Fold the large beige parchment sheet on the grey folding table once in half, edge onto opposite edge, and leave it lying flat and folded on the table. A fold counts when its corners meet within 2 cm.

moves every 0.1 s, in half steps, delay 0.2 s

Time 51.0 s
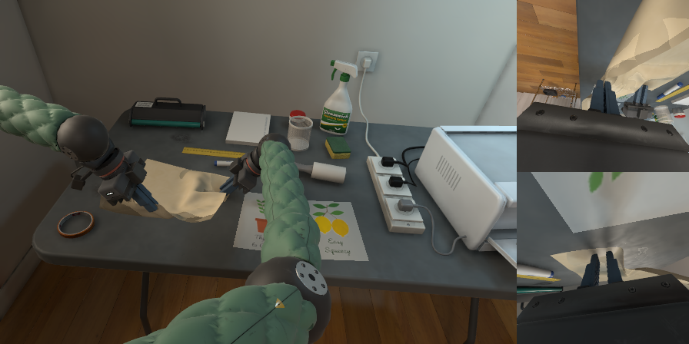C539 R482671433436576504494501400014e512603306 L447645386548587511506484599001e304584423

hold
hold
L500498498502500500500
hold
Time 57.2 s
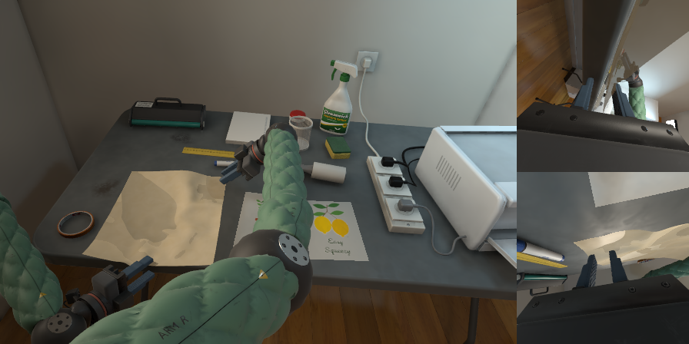C539 R481664441428569504494500400046e505598315 L446672369553521582501403524034e325629403

R493522494500498500500 L498490498487498501500
R497522495 L498490498489498502500
R497518495 L498492500492500500500
R500510490 L500494500492500500500
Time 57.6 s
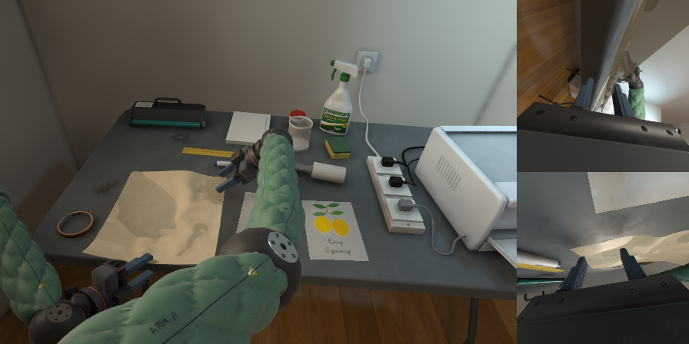C539 R479670440428569503497500400060e501599317 L446670369551530581502406533034e324627404

R499502487 L500494498
R499502484 L500496498
R500502482
hold
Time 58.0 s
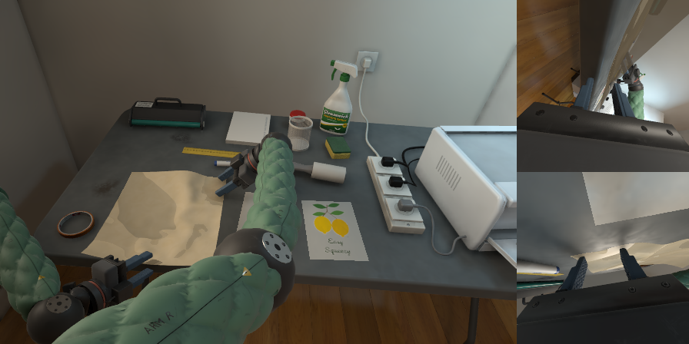C539 R479671439428569503497500400060e502601315 L445669369551533580502407537034e324627404

hold
hold
hold
hold
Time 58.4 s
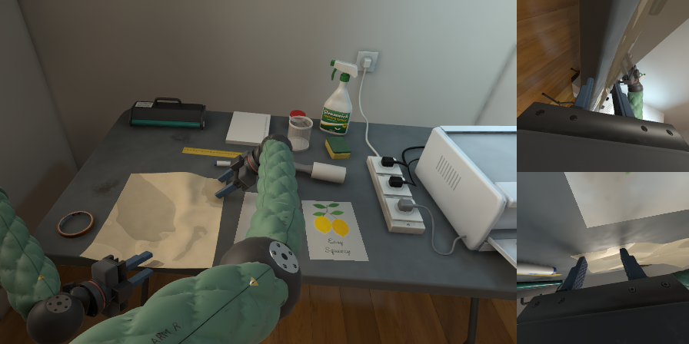C539 R479671438428569503497500400060e503602314 L445669369551533580502407537034e324626404

L500490500492500500490
L500482500485500501465
L500486500490500500500
L500494498496500499500
hold
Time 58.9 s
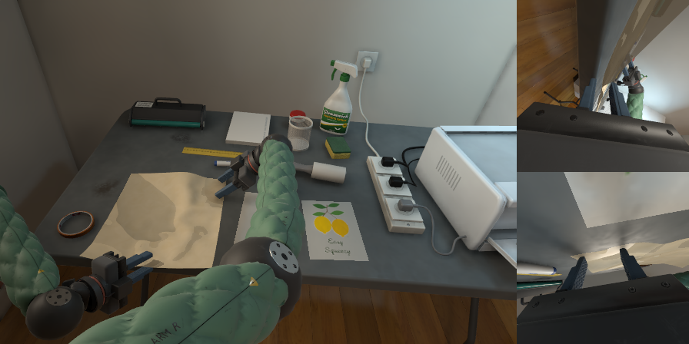C539 R479671438428569503497500400060e504602314 L445667370551538577502410543003e322625405

hold
L500492500494500501500
L500486500487500501500
L500478502482500500500
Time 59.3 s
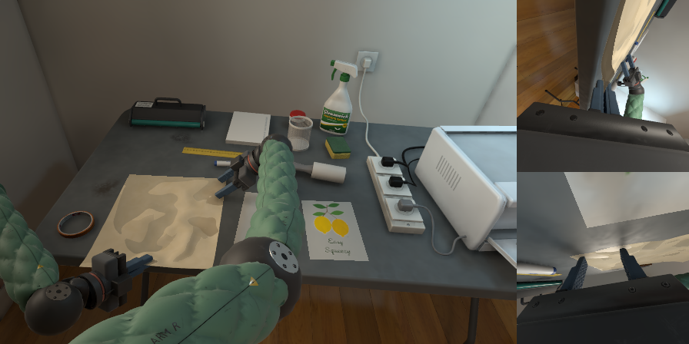C539 R479671438428569503497500400060e504602314 L446667370551539577502410544001e322624406

L499474504478500499500
L500470508473500501500
R499502494500500498500 L500466508469500502500e486456530
L502464511469500502500
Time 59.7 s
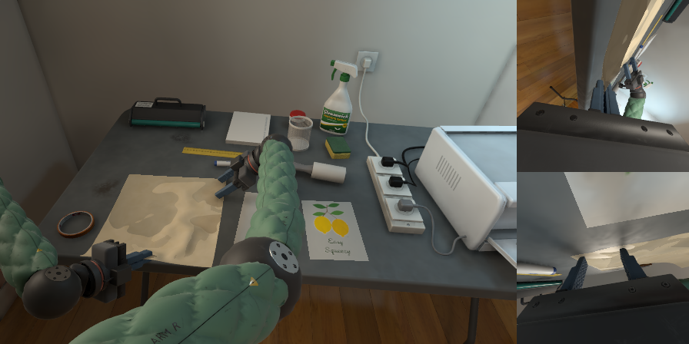C539 R479671438428569503497500400060e504602314 L445663371551550570502418557001e319619409

L501462513469500502500
L501464515469500502500
R499502496 L501464515469500500500
L501466516469500500500
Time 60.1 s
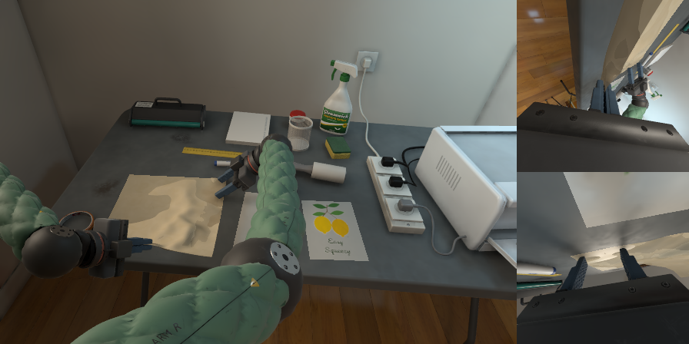C539 R479671438428569503497500400060e504602314 L446655374550566556503434575001e315609415

L500464518469500502500
L500466520469500502500
L501468523467500501500
L501468525467500499500
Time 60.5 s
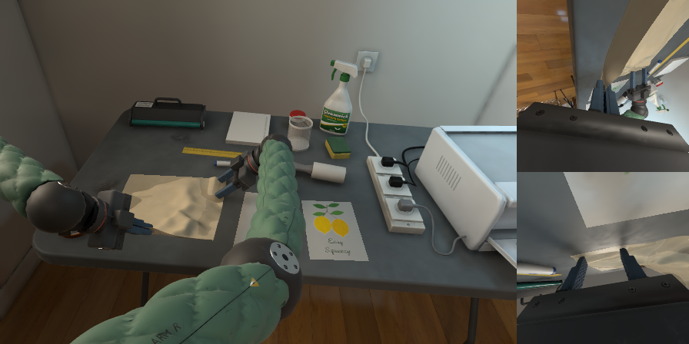C539 R479671438428569503497500400060e504602314 L446648378549578539503453588001e310598419

L501468525469500500500
L501470527469500502500
L500474529469500502500
L502474529473500501500
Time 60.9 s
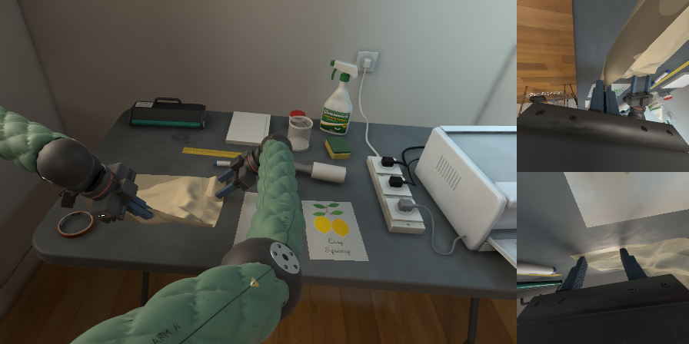C539 R479671438428569503497500400060e504602314 L446642384549585520503475597001e304586422

L501478523477500501500
L501484516482500500500
L500490512488500500500
L501494506
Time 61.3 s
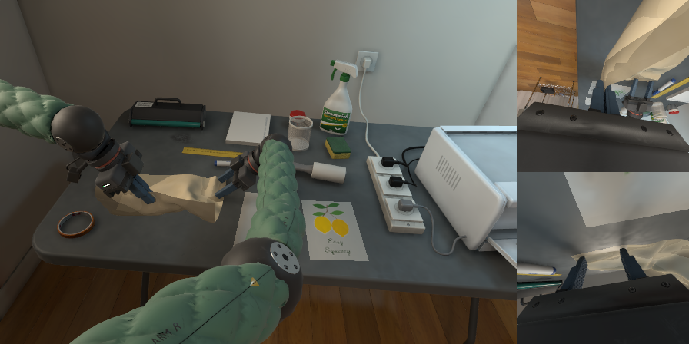C539 R479671438428569503497500400060e504602313 L446637391548588502503496600001e300578423

L500496500
hold
hold
hold
